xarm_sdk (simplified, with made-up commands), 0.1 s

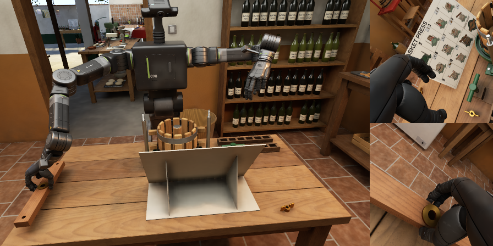R 560 -484 54, 1 0 -100, 3 -100 0, 37, tips 15 20 124, 25 72 125, 7 72 125, -10 40 59, -21 40 54. L 407 387 345, 0 0 -100, -77 64 0, 58, tips 15 -10 124, 24 -83 126, 7 -83 125, -10 -40 66, -21 -39 60. Base. Camera 1272 27 664, -89 7 -45, 9 100 -2
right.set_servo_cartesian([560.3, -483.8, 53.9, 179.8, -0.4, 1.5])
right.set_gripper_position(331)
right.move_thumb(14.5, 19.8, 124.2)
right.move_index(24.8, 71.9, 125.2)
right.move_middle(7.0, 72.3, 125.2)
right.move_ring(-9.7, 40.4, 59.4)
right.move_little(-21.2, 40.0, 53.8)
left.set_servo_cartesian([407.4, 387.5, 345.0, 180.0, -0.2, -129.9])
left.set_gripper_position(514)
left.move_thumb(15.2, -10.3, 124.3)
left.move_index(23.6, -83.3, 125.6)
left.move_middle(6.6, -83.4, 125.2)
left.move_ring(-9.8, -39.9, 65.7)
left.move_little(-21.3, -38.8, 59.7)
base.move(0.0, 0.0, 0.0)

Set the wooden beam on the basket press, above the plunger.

right.set_servo_cartesian([560.3, -483.1, 60.5, 179.8, -0.3, 1.5])
right.set_gripper_position(198)
right.move_thumb(19.8, 65.7, 104.9)
right.move_index(21.4, 47.6, 117.2)
right.move_middle(5.4, 48.6, 114.9)
right.move_ring(-9.8, 41.5, 57.2)
right.move_little(-21.2, 40.4, 51.8)
left.set_servo_cartesian([407.7, 387.6, 344.7, 180.0, -0.1, -129.9])
left.move_thumb(15.2, -10.6, 124.3)
left.move_index(23.5, -83.1, 125.6)
left.move_ring(-9.9, -39.9, 65.9)
left.move_little(-20.8, -38.8, 59.1)
base.move(0.0, -0.1, 0.0)
